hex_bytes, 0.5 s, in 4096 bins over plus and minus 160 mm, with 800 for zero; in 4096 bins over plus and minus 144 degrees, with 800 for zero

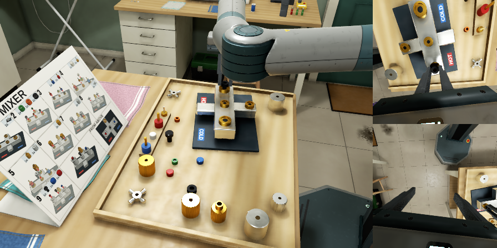R 380 423 1233, 0 100 0, -42 0 -91, 128. L 131 578 952, 0 100 0, -99 0 17, 25. Base. Camera 687, 0 63 78, 100 0 0

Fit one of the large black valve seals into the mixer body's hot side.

80080080080080080000081280586C800800800DB4800800800
